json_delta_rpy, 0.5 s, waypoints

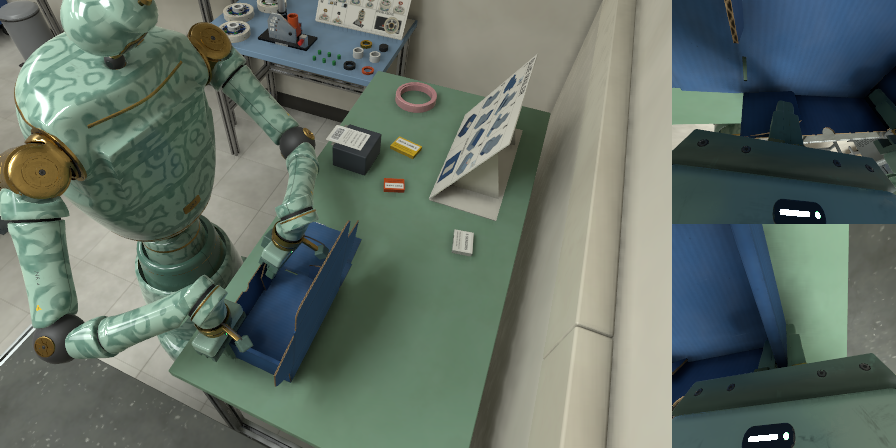R 465 -244 806, 9 1 -100, 9 -100 0, 9. L 440 -52 838, -26 -25 -93, 8 -97 24, 0. Base. Camera 859 -461 1726, -32 54 -78, 87 50 -1

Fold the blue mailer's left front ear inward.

{"right": {"position": {"x": -0.2, "y": 0.4, "z": -2.4}, "rotation": {"roll": 0.0, "pitch": -0.1, "yaw": -0.5}, "grip": 0.00}, "left": {"position": {"x": 25.6, "y": 32.4, "z": 24.4}, "rotation": {"roll": -2.6, "pitch": -7.9, "yaw": 2.4}}, "base": {"forward": 0.1, "left": 0.0, "turn_left": 0.0}}
